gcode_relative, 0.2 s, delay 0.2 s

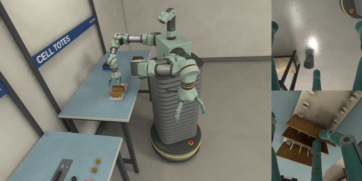R 481 -144 77, -1 0 -100, -90 44 0, 60, tips 0 -87 145, 12 7 146, -12 7 147. L 195 578 302, 0 0 -100, 0 -100 0, 142, tips 0 82 147, 71 -41 147, -71 -41 147. Base. Camera 515 1156 934, -11 -80 -59, -96 24 -14

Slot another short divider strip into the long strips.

T1 G91 G1 X0.3 Y-0.4 Z-0.1 A0.0 B0.0 C0.0 S59.8
